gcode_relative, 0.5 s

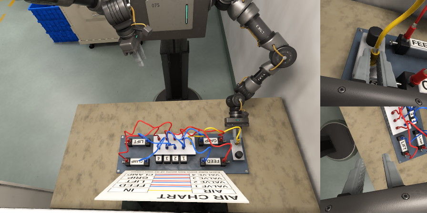R 421 -108 493, 11 21 -97, 99 -12 9, 30. L 612 334 77, 91 2 -41, 2 -100 0, 12. Base. Camera 948 52 1048, -49 -12 -87, -5 99 -11

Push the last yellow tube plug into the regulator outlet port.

T2 G91 G1 X1.1 Y0.2 Z1.0 A0.0 B0.0 C0.0 S0.0
